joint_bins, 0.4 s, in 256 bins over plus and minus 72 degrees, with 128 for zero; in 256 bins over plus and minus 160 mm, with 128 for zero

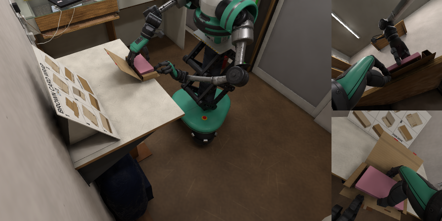R joints 77 8 -60 87 31 -92 62, 578 71 987, 4 9 -100, 100 0 4, 72, tips 16 2 125, 23 89 125, 6 89 125, -10 43 56, -22 42 51. L joints 45 44 -84 103 -92 -86 127, 519 121 949, 100 -6 8, 7 -7 -99, 0, tips 14 -41 125, 18 -50 125, 9 -52 124, -10 -43 56, -22 -42 50. Torso joints 230. Base. Camera 934 932 1694, -33 -55 -77, -86 52 -1

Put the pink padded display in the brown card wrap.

125 129 126 129 125 130 130 153 127 128 127 128 128 128 129 128 127 128 128 128 128 128 128 128 128 128 128 128 128 128 0 128 128 128 128 128 128 128 127 129 128 128 128 128 128 128 128 128 128 128
